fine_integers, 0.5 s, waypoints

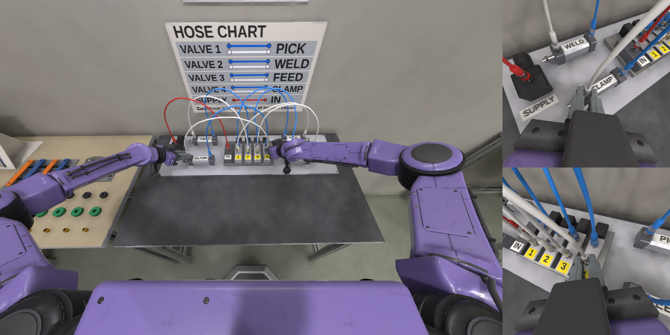R 655 -82 87, 63 38 -68, 51 -86 0, 13. L 625 308 81, 57 -46 -68, -63 -78 0, 13. Base. Head 0 54. Camera 118 0 685, 58 0 -81, 0 -100 0
65492,-8242,8704,-26007,-7217,-11390,1309,62504,30809,8086,25074,-8848,10991,1307,0,0,0,14,9495

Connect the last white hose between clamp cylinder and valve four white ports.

65534,-8321,8604,-26163,-7247,-11115,3256,62543,30912,7987,25207,-8989,10663,3124,-3,-1,-1,-13,9479
